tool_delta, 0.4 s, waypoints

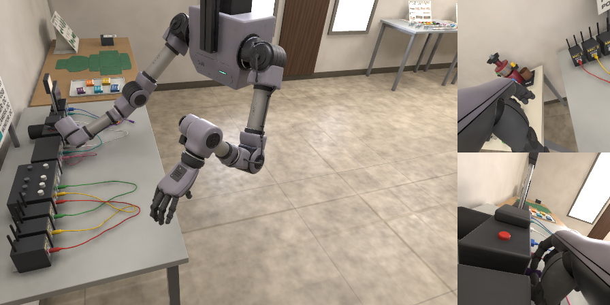R -714 863 1277, -32 93 18, -3 -20 98, 0, tips 14 36 109, 22 55 109, 5 45 62, -12 43 55, -28 40 50. L -118 635 641, 0 100 0, 71 0 71, 96, tips 15 12 123, 26 -106 124, 5 -106 125, -16 -106 122, -40 -102 103. Base. Camera 897, 4 57 82, 100 -6 0

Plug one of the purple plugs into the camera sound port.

R505500498500500500500t505517491i499483487m500500500r500500501l500500500 L500499500t500500500i500500500m500500500l500500500 B500500500
